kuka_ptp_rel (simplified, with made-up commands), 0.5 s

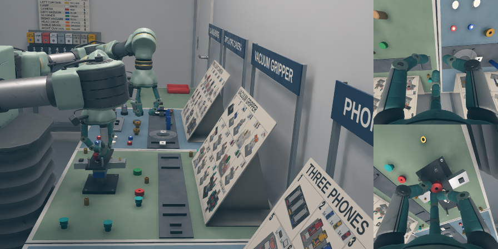R joints 99 13 -91 119 -116 106 136, 355 7 111, 0 -1 -100, -45 90 -1, 15, tips 0 -17 146, -6 14 137, -14 4 145. L joints 89 57 -72 105 -137 135 115, 467 326 149, 0 0 -100, -44 90 0, 35, tips 0 25 147, 23 -13 146, -22 -13 146. Torso joints 330. Base. Camera 504 -1087 523, 8 96 -28, 100 -7 4

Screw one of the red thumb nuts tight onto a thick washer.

R: PTP_REL {A1 0.11, A2 -0.03, A3 -0.01, A4 -0.10, A5 -0.02, A6 0.12, A7 0.18}
R: GRIP(3.4)
R: SET_thumb({thumb_x -1.0, thumb_y 2.5, thumb_z -0.2})
R: SET_index({index_x 5.5, index_y -10.6, index_z 3.1})
R: SET_middle({middle_x 7.9, middle_y 12.2, middle_z 3.4})
L: PTP_REL {A1 -0.05, A2 0.25, A3 0.11, A4 0.21, A5 0.08, A6 -0.04, A7 -0.01}
L: GRIP(36.0)
SET_base({forward 0.1, left -0.2, turn_left -0.04})
